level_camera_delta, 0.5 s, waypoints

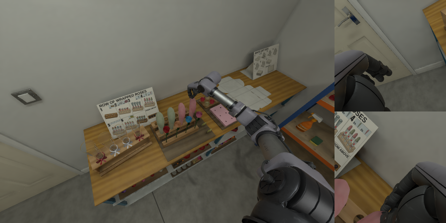R 166 630 622, 2 100 -2, -61 3 80, 0, tips 15 39 124, 21 52 125, 5 50 125, -12 42 56, -28 39 51. L -475 691 -131, 0 100 0, 74 0 -67, 96, tips 15 12 123, 26 -105 124, 5 -106 125, -16 -106 122, -40 -102 103. Base. Head -48 52. Camera 944, 0 79 61, 100 0 0

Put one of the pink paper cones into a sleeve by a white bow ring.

R493410506500500500500t501509498i500494498m500496498r500499501l500500500 L500500500 B500500500
